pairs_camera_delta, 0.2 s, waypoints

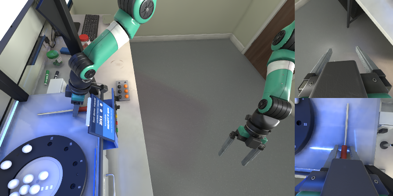R -299 48 574, -44 59 68, -17 -80 58, 38. L 339 238 545, -24 85 47, -93 -34 15, 80. Base. Camera 760, 7 -55 -83

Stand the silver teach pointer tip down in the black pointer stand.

R: position x=+0 y=+0 z=-1 grip=-38 | base forward=+0 left=+0 turn_left=+0.0
